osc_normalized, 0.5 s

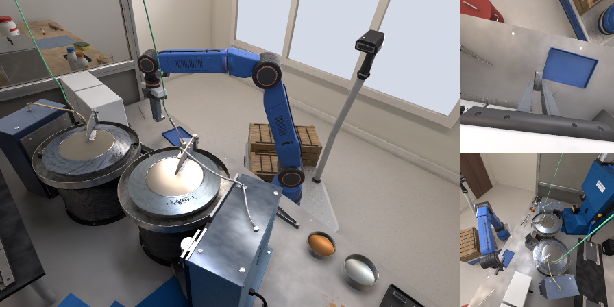R 227 -768 857, 1 -2 -100, 67 74 0, 20. Camera 1317 -426 1553, -77 2 -63, -2 100 5

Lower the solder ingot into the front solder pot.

[0.506, 0.320, 0.458, -0.121, -0.081, -0.123, 1.00]
